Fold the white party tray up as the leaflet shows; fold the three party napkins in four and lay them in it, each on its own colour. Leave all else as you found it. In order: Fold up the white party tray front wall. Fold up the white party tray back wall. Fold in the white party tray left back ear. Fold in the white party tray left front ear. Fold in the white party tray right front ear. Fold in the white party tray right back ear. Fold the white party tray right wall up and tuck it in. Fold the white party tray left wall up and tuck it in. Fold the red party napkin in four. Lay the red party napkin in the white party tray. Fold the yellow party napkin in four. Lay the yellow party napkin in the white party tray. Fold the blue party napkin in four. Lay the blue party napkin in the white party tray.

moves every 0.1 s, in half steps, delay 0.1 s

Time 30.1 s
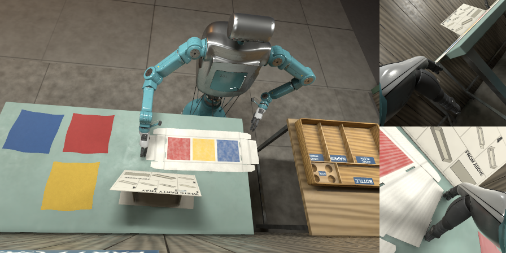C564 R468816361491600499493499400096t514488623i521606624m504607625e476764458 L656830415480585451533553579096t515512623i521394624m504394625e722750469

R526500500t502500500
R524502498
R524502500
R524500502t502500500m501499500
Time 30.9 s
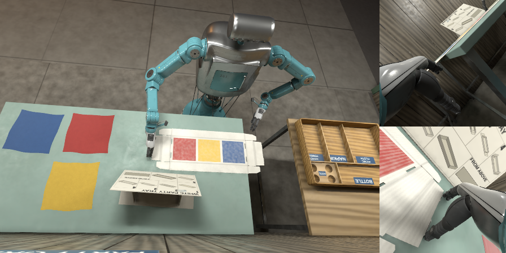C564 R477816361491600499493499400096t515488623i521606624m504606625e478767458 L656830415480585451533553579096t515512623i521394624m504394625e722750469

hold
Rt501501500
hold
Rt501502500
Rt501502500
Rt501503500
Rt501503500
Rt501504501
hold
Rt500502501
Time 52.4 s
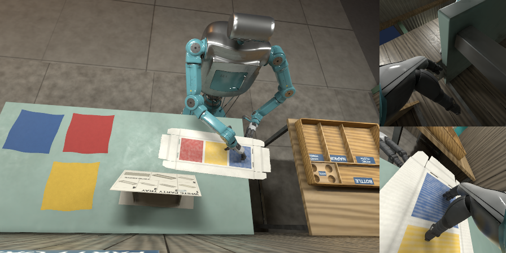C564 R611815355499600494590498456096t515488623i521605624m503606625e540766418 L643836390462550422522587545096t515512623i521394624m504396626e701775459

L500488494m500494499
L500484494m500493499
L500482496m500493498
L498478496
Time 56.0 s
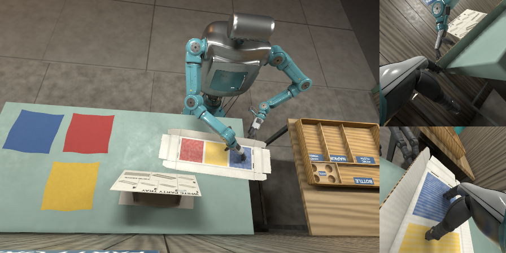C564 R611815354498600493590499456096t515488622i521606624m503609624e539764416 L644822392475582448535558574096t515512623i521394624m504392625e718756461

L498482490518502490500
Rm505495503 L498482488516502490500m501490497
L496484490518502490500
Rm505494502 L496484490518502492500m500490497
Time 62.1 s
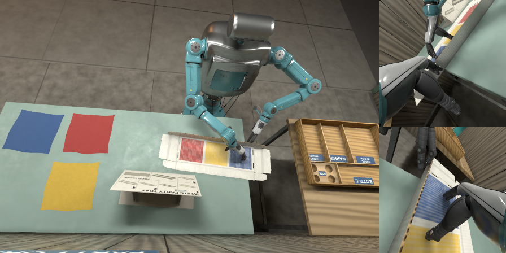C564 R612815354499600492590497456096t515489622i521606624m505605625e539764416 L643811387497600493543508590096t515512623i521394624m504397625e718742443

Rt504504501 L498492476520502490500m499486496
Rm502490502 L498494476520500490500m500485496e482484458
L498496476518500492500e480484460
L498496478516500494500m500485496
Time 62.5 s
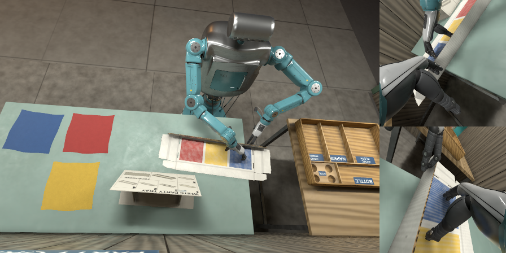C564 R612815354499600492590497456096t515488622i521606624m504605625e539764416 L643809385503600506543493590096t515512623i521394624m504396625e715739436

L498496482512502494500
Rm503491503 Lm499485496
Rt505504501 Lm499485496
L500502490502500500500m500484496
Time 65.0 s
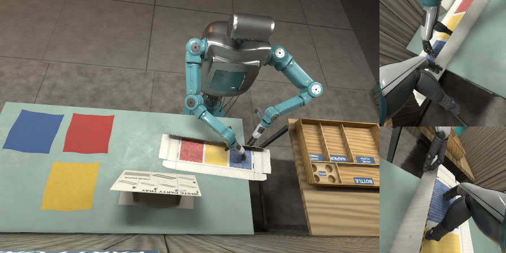C564 R612815354499600493590498457096t515489622i521606624m504606625e539764416 L643808384506599513543485589096t515512623i521394624m505392625e713737432

L500508510490500506500m499489496
L500512514488500506500m499491497
L500514514488500506500m499493498
L500516514488500506500m500495499
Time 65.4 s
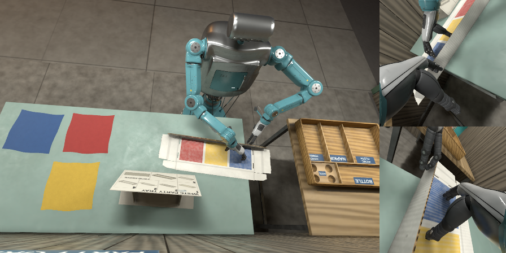C564 R612815354499600493590498457096t515489622i521606624m504606625e539764416 L643809387503600505543494590096t515512623i521394624m503388624e716739436

L498516516490500506500m500497499
L498516514494502504500m501499500
Rm502496502 L500512510496502502500m501500500
L500510504498500502500m501501500
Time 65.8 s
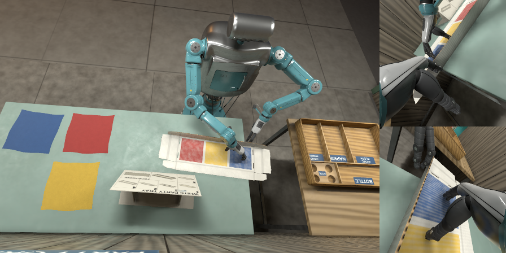C564 R612815354499600493590498456096t515489622i521606624m504606625e539764416 L643811390499600498543503590096t515512623i521394624m504388624e718741441

Rt504504501 Lm500501500
Lm500501500
Lm500501500
Lm500501500
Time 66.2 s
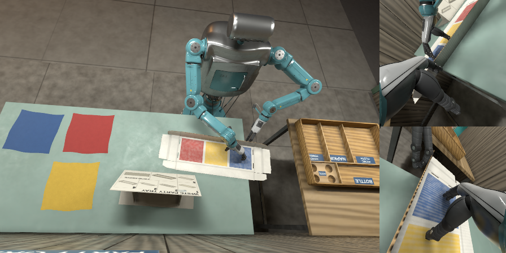C564 R612815354499600493590498457096t515489622i521606624m504606625e539764416 L642811391498600496543504590096t515512623i521394624m504391625e718741442

Lm500501500
hold
Lm500500501
hold
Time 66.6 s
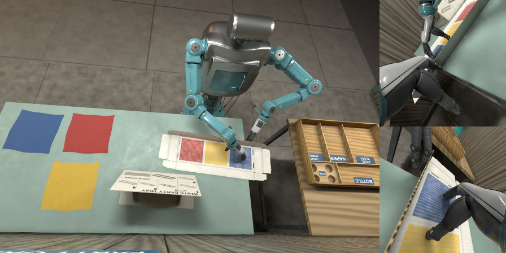C564 R612815354499600493590498457096t515489622i521606624m504606625e539764416 L642812391498600497543504590096t515512623i521394624m505393625e718741442

Rm502497502
Lm499500500
hold
Lm499499499
hold
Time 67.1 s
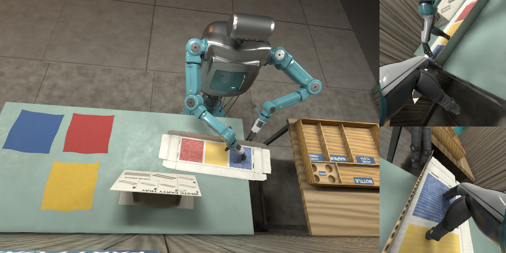C564 R612815354499600493590498457096t515489622i521606624m504606625e539764416 L642812391499600497543504590096t515512623i521394624m504395625e718741442

hold
Lm499498499
Rm501497502
hold
hold
Lm498497500
hold
hold
Lm499498499
hold
Rm502498502
hold
hold
hold
Lm499497499
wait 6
Lm500497500
hold
hold
hold
hold
L502498494
L502494492m499498499
Rm503498502 L500490490
L498486488
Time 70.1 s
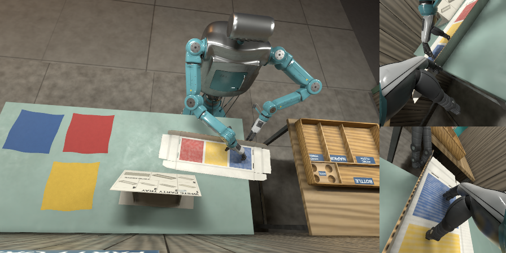C564 R612815354499600493590498457096t515490622i521606624m504606625e539764416 L643811391499600497543503590096t515512623i521394624m504394626e718741442

L498484484
L498486482
L498486480502500500500m499495498
L500484478504500498500
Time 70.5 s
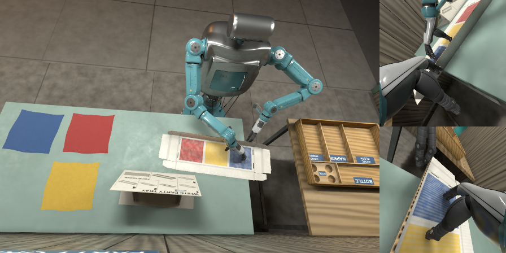C564 R612815354499600493590498456096t515490622i521606624m504606625e539764416 L642809389499600498543503590096t515512623i521394624m504396626e718740441

L500484476506500496500m499493498
Rm502499501 L500486476508500496500
L498490474508500496500m499491498
L498494474510500496500
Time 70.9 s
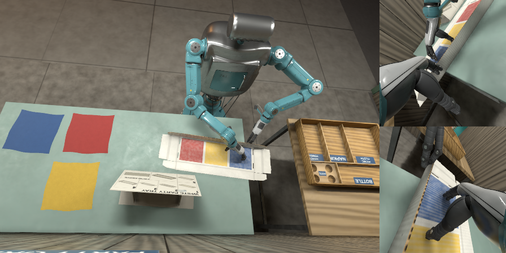C564 R612815354499600493590498456096t515490622i521606624m504606625e539764416 L642806387501600502544497590096t515512623i521394624m504397625e716738437

L498498474510500496500m499491498
Rm502498502 L500498474510500494500
L502500474510498494500m499491498
L502500474510498496500m499490498e486488476
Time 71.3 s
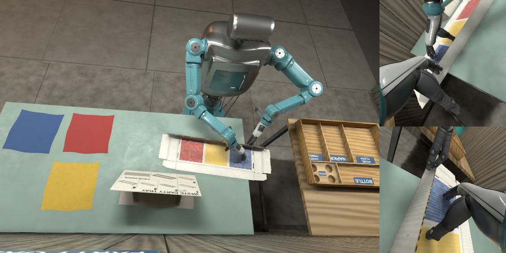C564 R612815354499600493590498456096t515490622i521606624m504607625e539764416 L642804383505600509544490589096t515512623i521394624m504396625e714737433

L502502474508500496500m498490498
L502506474508500496500
L500508476m497488498
L502508480506498498500m497487498
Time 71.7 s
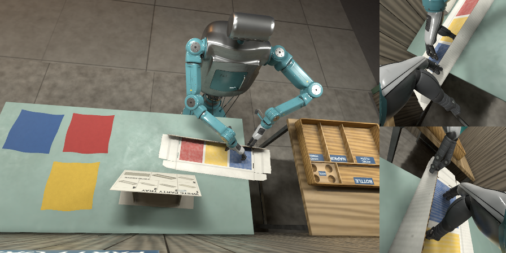C564 R612815354499600493590498456096t515490622i521606624m504607625e539764416 L642804380507599515544483588096t515512623i521394624m505397626e711736429

Lm496486497
Lm496486497
Lm496486497
Lm496485497
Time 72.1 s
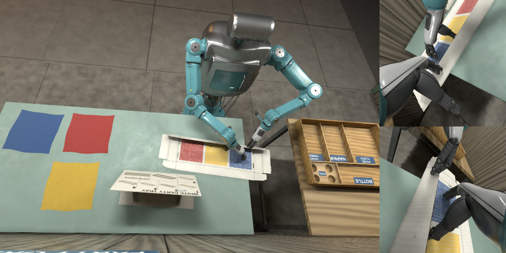C564 R612815354499600493590498456096t515490622i521606624m504607625e539764416 L641805379508598517543481588096t515512623i521394624m505396626e710736427

hold
Lm496485496
Rm502497502 Lm496485496
hold
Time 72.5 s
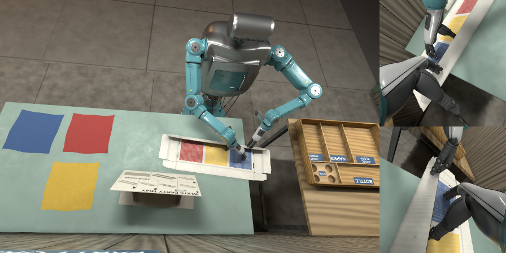C564 R612815354499600493590498456096t515490622i521606624m504607625e539764416 L641805379508598517543481588096t515512623i521394624m504395626e710736427

hold
hold
Lm496485495
hold
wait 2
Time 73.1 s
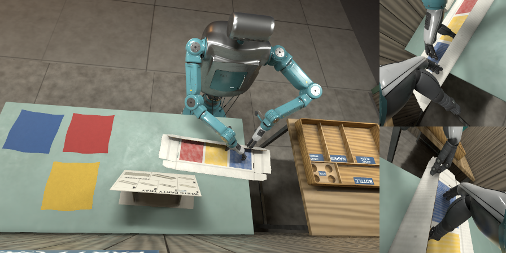C564 R612815354499600493590498457096t515490622i521606624m504607625e539764416 L641805379508598518543481588096t515512623i521394624m504394625e710736427

hold
hold
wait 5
Rm502496501 Lm497486497
hold
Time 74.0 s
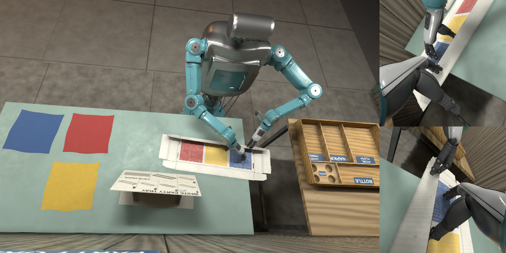C564 R612815354499600493590498457096t515490622i521606624m504607625e539764416 L641805379508598518543481588096t515512623i521394624m504393625e710736427

hold
hold
Rm503496502 L502504488
hold
Lm497487496
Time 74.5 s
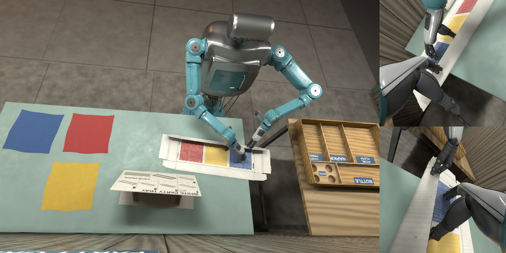C564 R612815354498600493590498457096t515490622i521606624m504607625e539764416 L641805379508598518543481588096t515512623i521394624m504393626e710736427

Rm503496503
hold
hold
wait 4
L504498502496498502500m498486497
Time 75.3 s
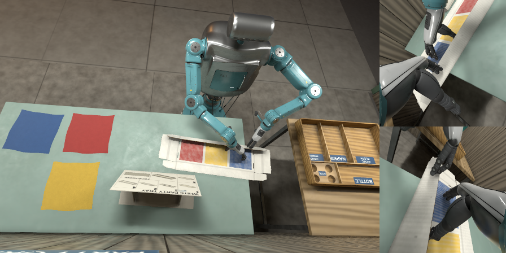C564 R612815354499600493590498456096t515490622i521606624m504607625e539764416 L641805379508598518543481588096t515512623i521394624m504394625e710736427

L504490516492498502500
L508478530490498504500
L512466534490496504500m499491497
L518460522492494504500m499495498
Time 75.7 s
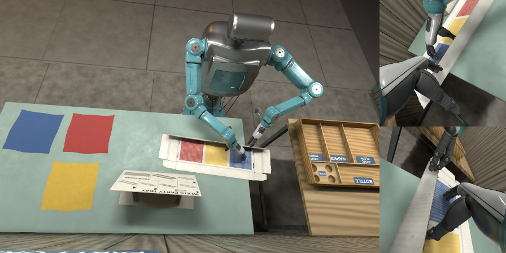C564 R612815354499600493590498456096t515490622i521606624m504606625e539764416 L642802383507599513543486589096t515512623i521394624m503387625e713735431

L520460500492494504500m500499499
L520462474492492504500m501509502
L520466452492490504500m502511502
Rm502496501 L518472438492490504500
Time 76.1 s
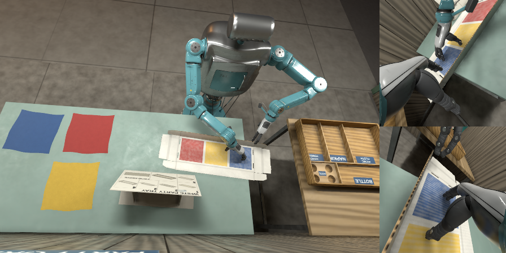C564 R612815354499600493590498456096t515490622i521606624m504606626e539764416 L646794384503600506539493592096t515512623i521394624m503384623e718732437

L514480432492492504500m501504501
L510490430494492504500
L508498432494492502500e484498474
L506502436494492502500
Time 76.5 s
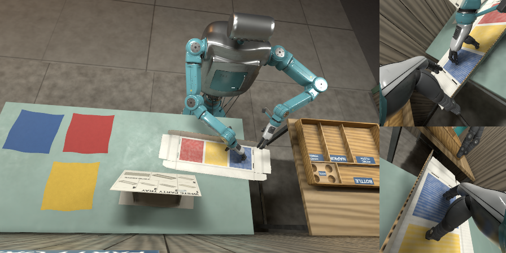C564 R612815354499600493590498456096t515489622i521606624m504606625e539764416 L648789370500600501533499594096t515512623i521394624m504393625e716731434

L504504436494494500500
Rm501496502 L504506436496494500500
L504508434496494500500
Rm501496503 L502508434496494502500
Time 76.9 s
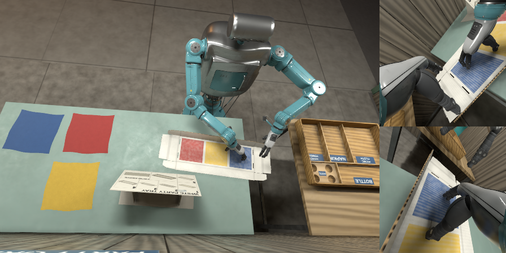C564 R612815354499600493590498456096t515489622i521606624m504606625e539764416 L649789357500600498528502596096t515512623i521394624m504393625e712732428

L502510434496494502500
L502510432496492502500
L502512430494494500500e466504468
Rm502497502 L502516428494494500500e460504466
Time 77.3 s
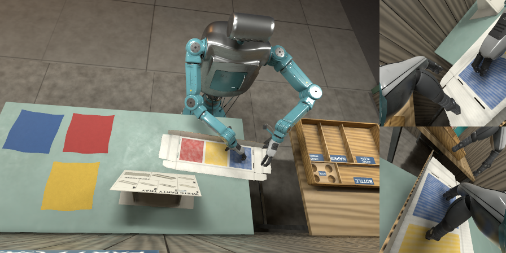C564 R612815354499600493590498457096t515489622i521606624m504606625e539764416 L649790344499600495523505597096t515512623i521394624m504393625e706734422

L500516428496494500500
L496516442496494500500
L496512458
L500506476498498502500
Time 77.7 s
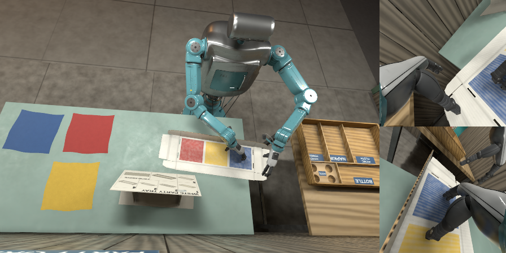C564 R612815354499600493590498457096t515489622i521606624m504606625e539764416 L649793330499600492519508598096t515512623i521394624m504393625e697735415

hold
L502504496
hold
hold
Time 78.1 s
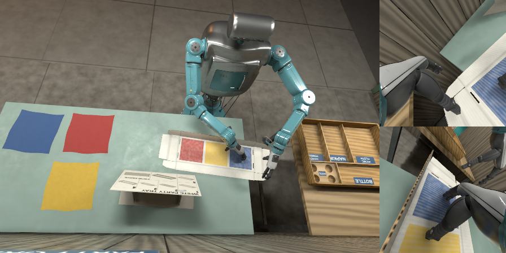C564 R612815354499600493590498457096t515489622i521606624m504606625e539764416 L648793327498600492519509598096t515512623i521394624m504393625e695735414

hold
hold
L502506494
hold
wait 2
